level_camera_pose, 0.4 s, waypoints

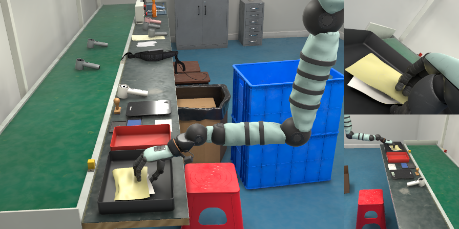R -122 766 1141, -39 92 -4, -91 -39 -10, 25, tips 15 27 124, 22 67 125, 5 67 126, -13 67 122, -32 68 110. Base. Camera 792, -2 42 91, 100 4 0
R469692535461592496409461490025t500500500i500500500m500500500r500500500l500500500 B500500500

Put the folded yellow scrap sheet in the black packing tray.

R475688535462592496408462490030t500494501m500500499
